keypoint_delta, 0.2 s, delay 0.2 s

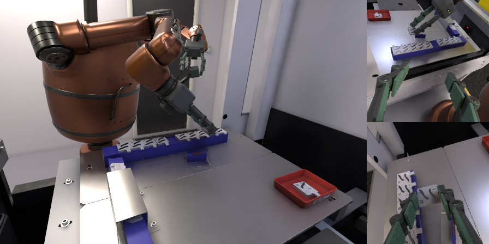R 85 225 557, 66 68 33, 45 0 -89, 42. L 43 90 880, -9 61 -79, -99 0 11, 75. Camera 332, 2 37 93, 100 -6 0

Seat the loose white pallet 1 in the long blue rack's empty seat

R410503508495505496491506505 L500500500500499499500499499
